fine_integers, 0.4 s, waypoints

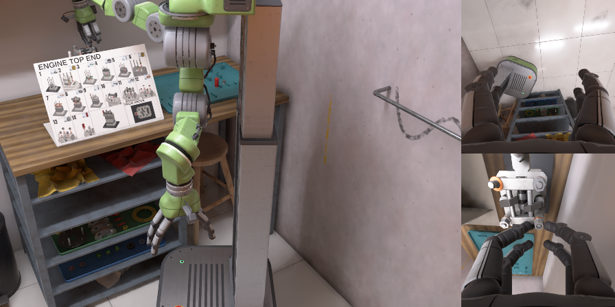R 514 -604 1030, -13 -11 -99, 59 -81 1, 19, tips 19 -18 147, 18 17 146, -18 17 146, -18 -17 147. L 96 468 924, 0 0 -100, 93 37 0, 126, tips 18 74 147, 18 -74 147, -18 -74 147, -18 74 147. Base. Camera 22 1412 1782, -4 -84 -54, -100 3 2
51404,-60381,103045,29236,9443,-2476,1873,1898,-1766,14666,1842,1706,14622,-1842,1678,14642,-1842,-1703,14674,9604,46793,92446,17602,26005,16,12610,1842,7399,14658,1842,-7407,14654,-1842,-7407,14654,-1842,7406,14654,0,0,0

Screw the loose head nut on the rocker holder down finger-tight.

52630,-61069,103059,22234,20404,-1933,1894,1895,-1760,14669,1842,1667,14616,-1842,1678,14652,-1842,-1679,14634,9618,46769,92447,17596,26000,1,12610,1842,7401,14657,1842,-7408,14653,-1842,-7408,14653,-1842,7409,14653,9,-11,-3
